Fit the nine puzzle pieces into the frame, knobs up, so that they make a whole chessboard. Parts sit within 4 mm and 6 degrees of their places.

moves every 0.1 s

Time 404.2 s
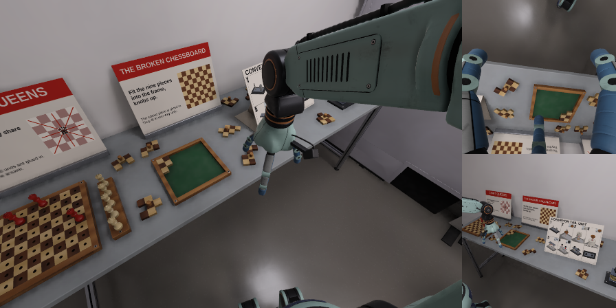C550 R526604329500600500403500477142t500418647i571541647m429541647e550509252 E487549

hold
E504510
E513534
E524561
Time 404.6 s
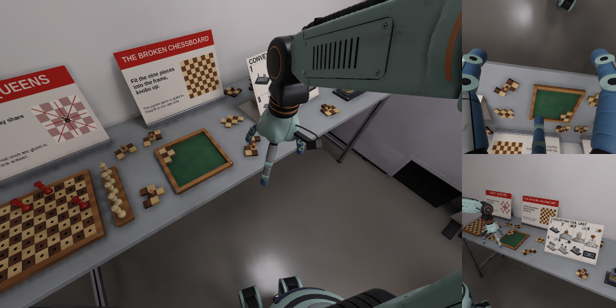C552 R527603329500600500402500478142t500418647i571541647m429541647e551508252 E488551

E530576
E526568
hold
hold
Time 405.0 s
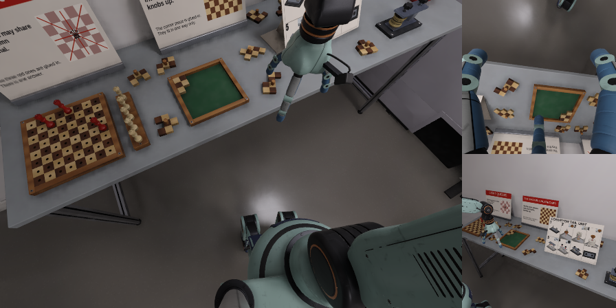C569 R538598330500600500401500489142t500418647i571541647m429541647e553502251 E495568

hold
hold
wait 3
B502500502
B509501508
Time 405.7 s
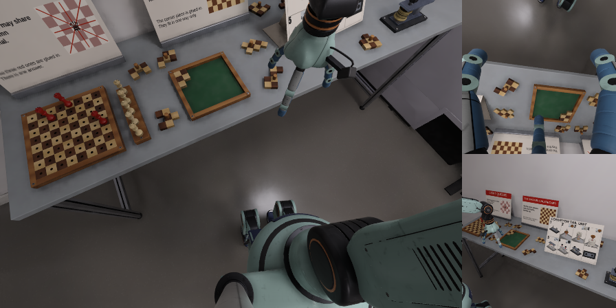C570 R539597330500600500401500490142t500418647i571541647m429541647e553502251 E495569

B521503517
B534505527
B545507536
B554508543
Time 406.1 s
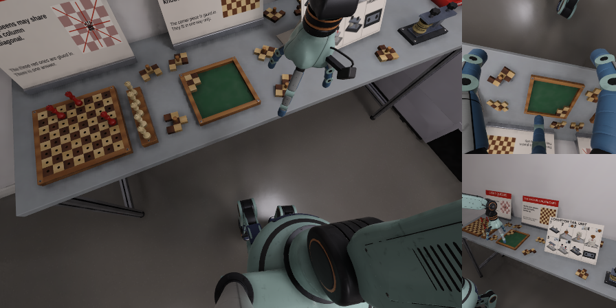C570 R539597330500600500401500490142t500418647i571541647m429541647e553502251 E495569

B560509548
B562510551
B563511552
B561510550
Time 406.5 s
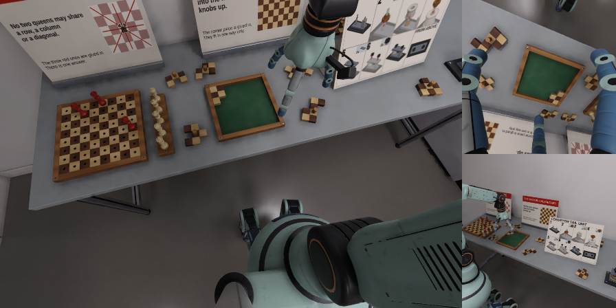C570 R539598330500600500401500490142t500418647i571541647m429541647e552502254 E495569

B557509546
B549508540
B539506533
B529504524
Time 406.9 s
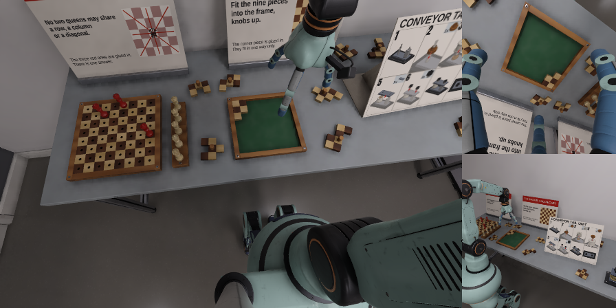C570 R539598330500600500401500490142t500418647i571541647m429541647e553502250 E495569

B517502514
hold
hold
hold
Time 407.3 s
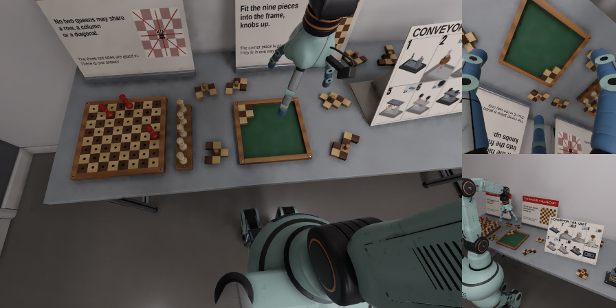C570 R539597330500600500401500490142t500418647i571541647m429541647e553502251 E495569

hold
hold
hold
hold
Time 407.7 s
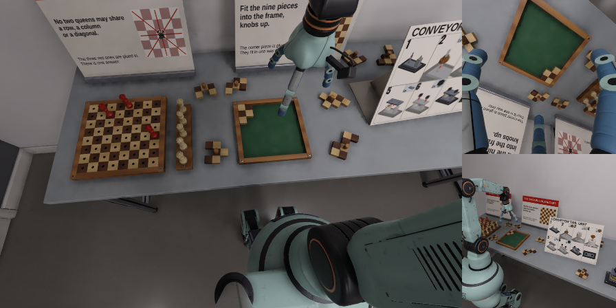C570 R539598330500600500401500490142t500418647i571541647m429541647e553502251 E495569

R498502502500501500500t500503500i497498500m503498500
R496504506500502500500t500512500i490494500m510494500
R493507512500504500500i490494500m510494500
R489510517500505500500t500510500i491495500m509495500
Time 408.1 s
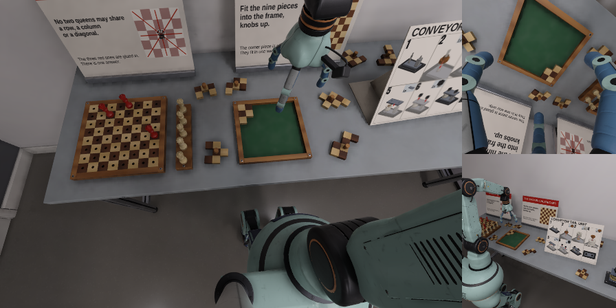C570 R538599332500600500400500492133t500425647i564537647m436537647e552503254 E495569

R484514524500507500500t500507499i491495499m509495499
R480517529500509500500t500506500i491495500m509495500
R477519531500511500500t500505500i490495500m510495500
R476520531501511500500t500506500i490494500m510494500
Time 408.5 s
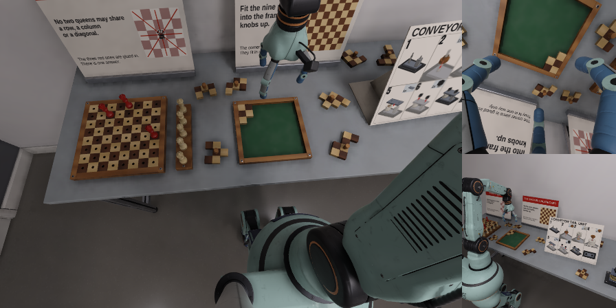C570 R529606344501600499400501506107t500436647i552530647m448530647e549507268 E495569

R475521532501511501500t500507500i490494500m510494500
R476521532501511501500t500508500i490494500m510494500
R476522533501512500500t500508500i490494500m510494500
R475523535501512500500t500508500i490494500m510494500
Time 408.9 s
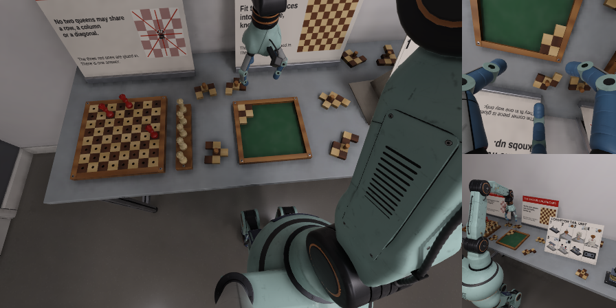C570 R519614356500600499402501521087t500443647i542524647m458524647e542515284 E495569

R475523534501511501500t500509500i490494500m510494500
R475523533501510501500t500508500i489494500m511494500
R478525528501509500500t500512500i489494500m511494500
R483527522501507500500t500512500i495497500m505497500
